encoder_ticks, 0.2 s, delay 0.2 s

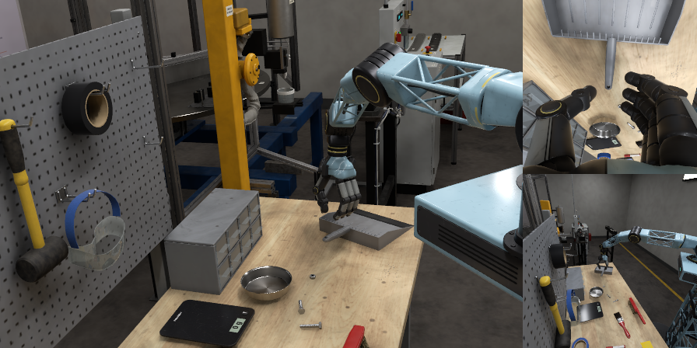R joints -3 85 -27 45 41 63 135, 927 -57 1043, -7 15 -99, -93 -36 1, 45, tips 0 -35 176, 30 33 179, 0 33 178, -30 33 179. Torso joints 905. Camera -595 849 1883, 85 -37 -37, -43 -90 -8
2008,3020,1738,2555,2519,2762,3587,45,0,-35,176,30,33,179,0,33,178,-30,33,179,905

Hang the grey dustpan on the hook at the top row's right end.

2020,3053,1744,2518,2522,2757,3592,44,0,-35,176,30,33,178,0,33,178,-30,33,178,905
